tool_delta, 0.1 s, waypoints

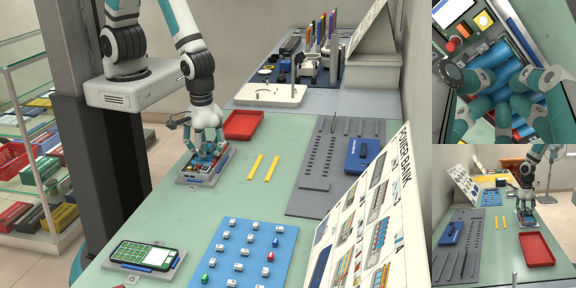R -61 539 1065, 2 100 5, 32 -5 94, 19, tips 0 -26 146, 21 -6 145, 9 11 145, -8 10 145, -21 -6 145. Base. Camera 1343, -3 44 90, 100 7 0

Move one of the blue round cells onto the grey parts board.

R500499500500500500495t500508501i494502501m500501502r501500502l506502501 B500500500
